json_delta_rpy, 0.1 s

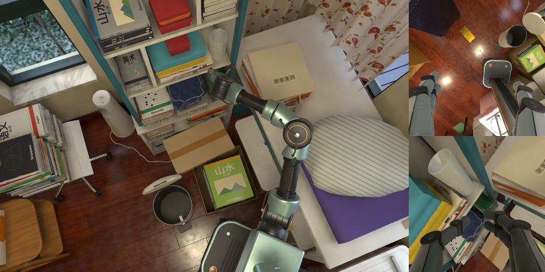R 503 -701 1095, 24 -58 -78, -94 7 -34, 24, tips 0 -21 145, 12 20 147, -12 20 146. L 314 326 1125, 0 0 -100, 0 -100 0, 126, tips 0 75 145, 12 -74 147, -12 -74 147. Camera 302 -88 2309, 12 -26 -96, -91 -41 0

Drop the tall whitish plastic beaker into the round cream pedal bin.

{"right": {"position": {"x": 3.8, "y": -16.7, "z": 13.0}, "rotation": {"roll": -3.4, "pitch": 0.5, "yaw": -2.3}}}
